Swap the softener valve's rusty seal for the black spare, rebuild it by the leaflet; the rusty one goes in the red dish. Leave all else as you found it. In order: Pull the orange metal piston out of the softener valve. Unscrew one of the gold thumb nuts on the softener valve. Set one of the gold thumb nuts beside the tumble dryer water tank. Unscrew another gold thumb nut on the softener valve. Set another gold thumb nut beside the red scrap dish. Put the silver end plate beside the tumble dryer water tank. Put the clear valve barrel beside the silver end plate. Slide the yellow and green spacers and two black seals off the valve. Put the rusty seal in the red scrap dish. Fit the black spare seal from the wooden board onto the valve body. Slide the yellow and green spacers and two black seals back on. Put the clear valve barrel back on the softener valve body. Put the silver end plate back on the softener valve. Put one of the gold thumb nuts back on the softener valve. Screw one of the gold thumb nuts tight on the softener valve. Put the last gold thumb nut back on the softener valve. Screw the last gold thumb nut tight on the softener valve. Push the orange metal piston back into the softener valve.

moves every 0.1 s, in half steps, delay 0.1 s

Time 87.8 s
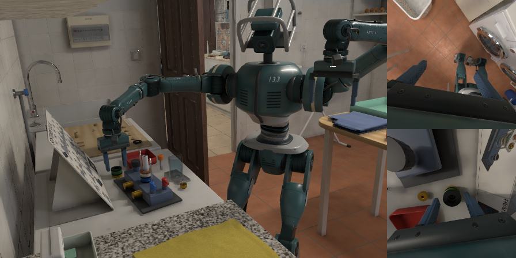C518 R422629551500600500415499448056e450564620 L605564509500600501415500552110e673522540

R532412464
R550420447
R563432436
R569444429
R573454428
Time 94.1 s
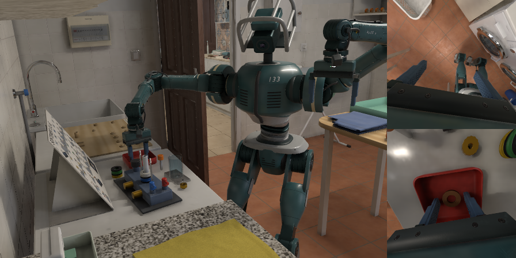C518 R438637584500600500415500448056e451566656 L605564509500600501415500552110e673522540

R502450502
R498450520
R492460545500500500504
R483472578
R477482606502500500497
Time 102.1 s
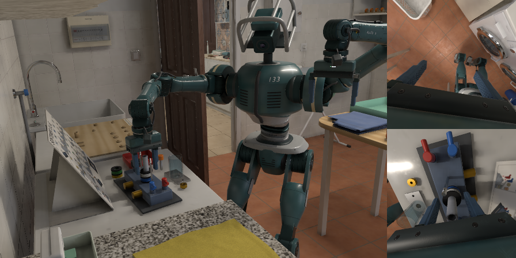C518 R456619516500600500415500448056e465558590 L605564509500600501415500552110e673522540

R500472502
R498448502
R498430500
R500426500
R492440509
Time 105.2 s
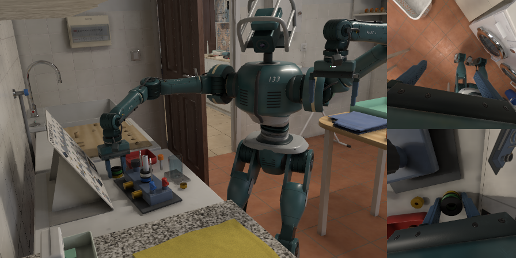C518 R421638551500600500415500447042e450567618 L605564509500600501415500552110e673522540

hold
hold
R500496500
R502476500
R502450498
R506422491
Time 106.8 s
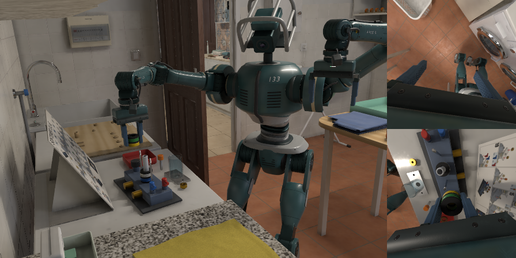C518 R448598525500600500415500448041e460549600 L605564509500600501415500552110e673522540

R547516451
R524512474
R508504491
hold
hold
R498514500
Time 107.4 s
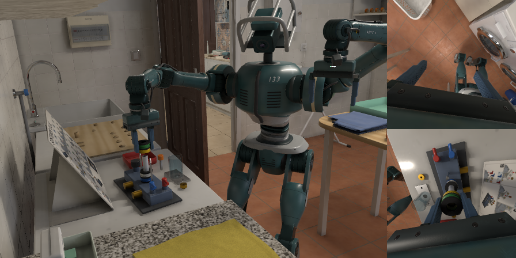C518 R456600516500600500415500448041e467550590 L605564509500600501415500552110e673522540

R498526498
R498530498
R500524500
R500514500
R498506500
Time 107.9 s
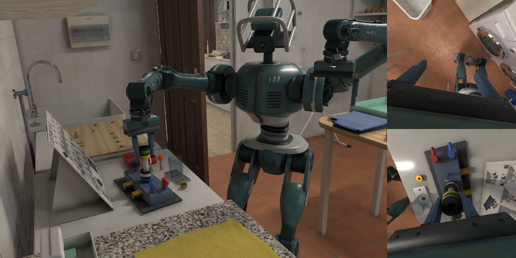C518 R456605515500600500415500448041e466552590 L605564509500600501415500552110e673522540

hold
hold
R500526500
R502550498
R502554498
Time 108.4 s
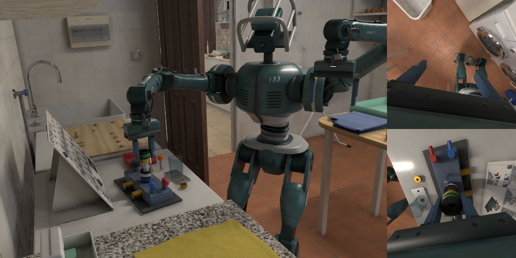C518 R456610515500600500415500448041e466554590 L606564509500600501415500552110e673522540

R502540500500500500515
R502522500
hold
hold
R500494500
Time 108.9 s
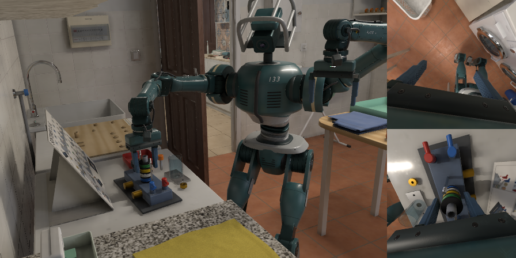C518 R456617515500600500415500448056e465558590 L605564509500600501415500552110e673522540

R500470500
R500444498
R500426498
R503426505500500500512
R516446520
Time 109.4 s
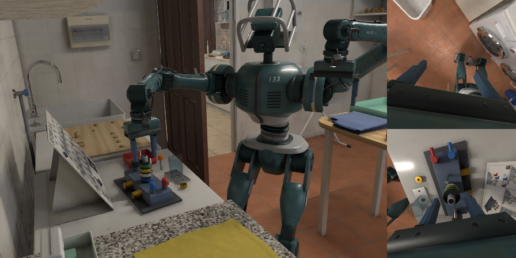C518 R456604515500600500415500448057e466553590 L605564509500600501415500552110e673522540

R532468540
R554490563e465474566
R571508581
R575532588
R570550583
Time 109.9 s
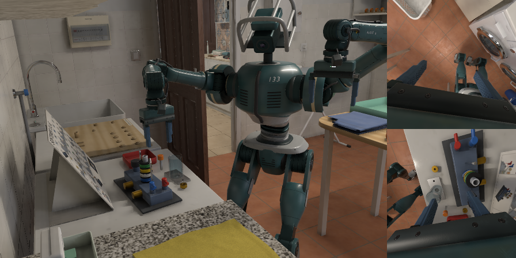C518 R470600530499600499415499448068e459546603 L605564509500600501415500552110e673522540

R552560560
R531558537
R515538517
hold
hold
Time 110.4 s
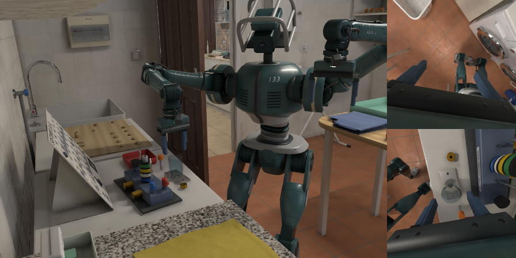C518 R480612542500600500415499448068e454550613 L605564509500600501415500552110e673522540

hold
R500530502
R499556504
R499558504
R498544502
R500526502
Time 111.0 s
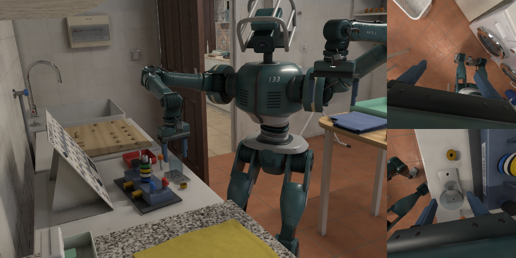C518 R479621542500600500415500448068e453554612 L605564509500600501415500552110e673522540

hold
R500500500
R500498500500500500476
hold
hold
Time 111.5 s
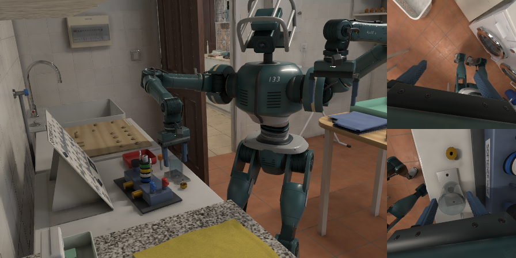C518 R479625543500600500415500448062e453556612 L605564509500600501415500552110e673522540

hold
R500496500
R498476498e504480499
R497450495500500500490e506470501
R493422492e505470503
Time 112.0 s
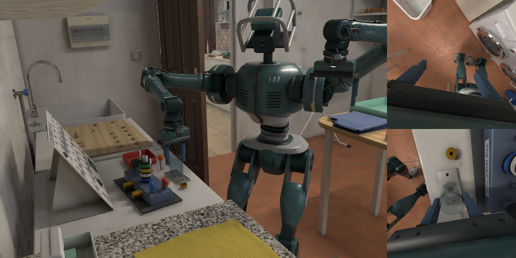C518 R479623543500600500415500448052e453554612 L605564509500600501415500552110e673522540

R487406485e508468500
R473400472e515464487
R462404459e520468474
R453414445e528470457
R445428433
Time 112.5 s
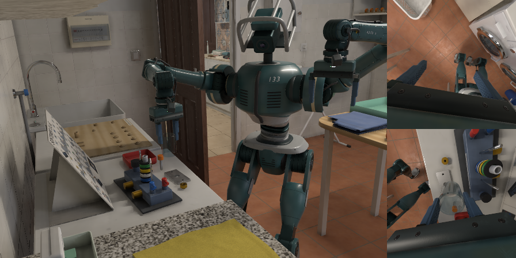C518 R473598536500600500415500448052e457545610 L605564509500600501415500552110e673522540

R440448426
R440466426
R450492440
R464514457
R478518479
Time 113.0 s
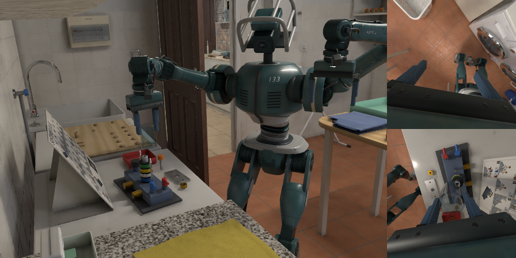C518 R459586518501600500415501448052e468543592 L605564509500600501415500552110e673522540

R491510494
hold
hold
hold
hold
R498516502
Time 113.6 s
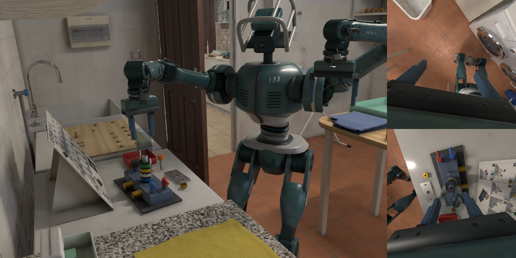C518 R456588516500600500415500448052e469545589 L605564509500600501415500552110e673522540

R498532502
R498540502
R500540500
R500532500
R498522502
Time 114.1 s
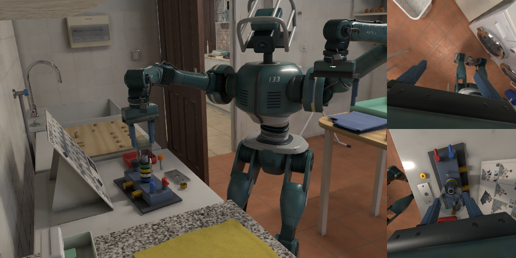C518 R456596516500600500415500448052e467548590 L605564509500600501415500552110e673522540

R498512502
hold
hold
hold
hold
R502524498
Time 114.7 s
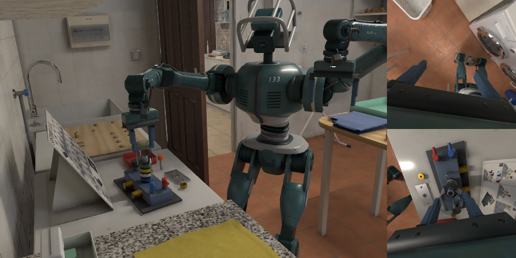C518 R455599516500600500415500448052e466550590 L605564509500600501415500552110e673522540

R502548498
R500558500
R500554500
R500546500
R500536500500500500515
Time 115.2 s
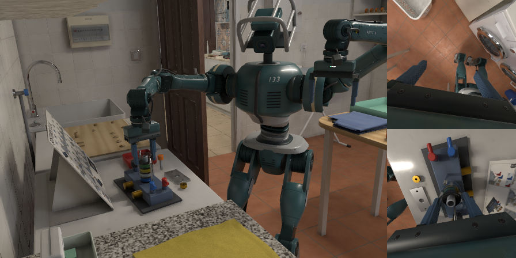C518 R456612516500600500415500448052e465555590 L605564509500600501415500552110e673522540

R500518500
R500506500
hold
R500494500
R500470502
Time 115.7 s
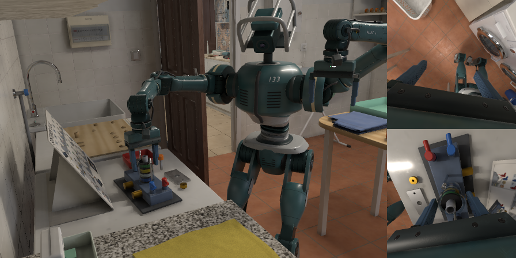C518 R456615516500600500415500448067e464557590 L605564509500600501415500552110e673522540

R500442502
R502430502
R505430507500500500503
R523444527e489462530
R546462553
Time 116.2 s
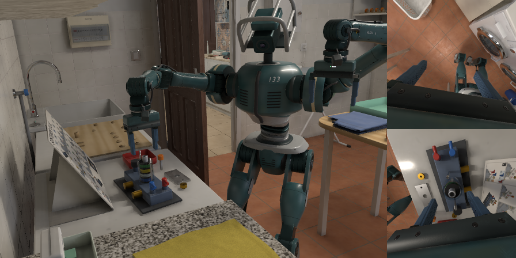C518 R457600517500600500415500448070e465551591 L605564509500600501415500552110e673522540

R564490575
R572520583
R568554576
R558582562
R543606546e482532525
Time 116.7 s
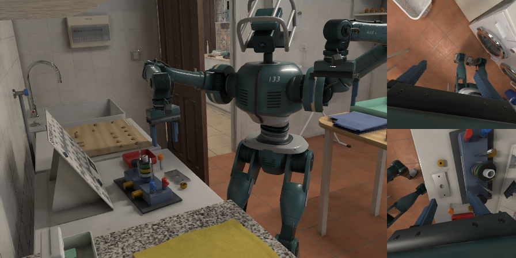C518 R473604537499600499415499448070e456547609 L605564509500600501415500552110e673522540

R530612531
R517596516
R509574506
R502542500
hold
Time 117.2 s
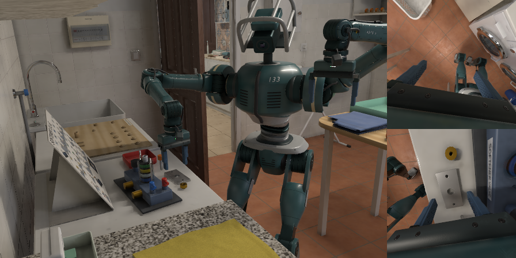C518 R479629542500600500415500448070e453556611 L605564509500600501415500552110e673522540

hold
hold
hold
R502522498
R505544497
R504546499
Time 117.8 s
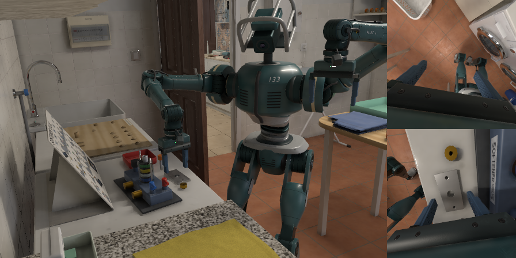C518 R480632542500600500415500448070e453558611 L605564509500600501415500552110e673522540

R502532500500500500476
R500516502
hold
R500500500
hold
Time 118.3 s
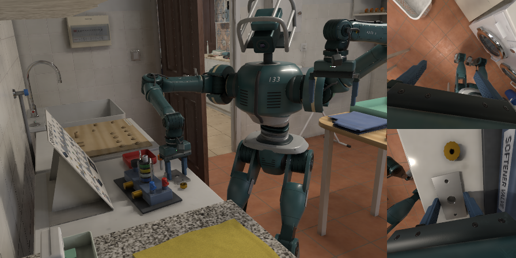C518 R480638542500600500415500448054e453561609 L605564509500600501415500552110e673522540

hold
R500496500
R500476500500500500490
R498448500
R497418495e502462509
R493398486e507450504
R481392475
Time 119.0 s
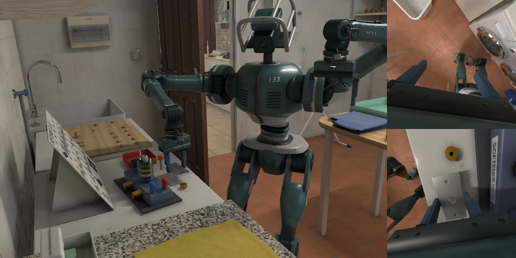C518 R480628542500600500415500448053e453557611 L605564509500600501415500552110e673522540

R469396465
R455408451
R445424441
R436448429
R432472424
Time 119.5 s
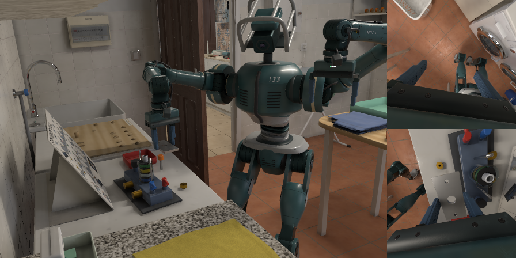C518 R470602531501600500415501448053e458548605 L605564509500600501415500552110e673522540

R441498434
R454514449
R473516472
hold
hold
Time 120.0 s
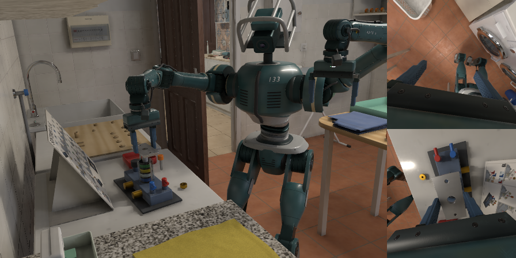C518 R456600516501600501415501448053e467551590 L605564509500600501415500552110e673522540

hold
R500512500
R498522500
R498526500
R498520500
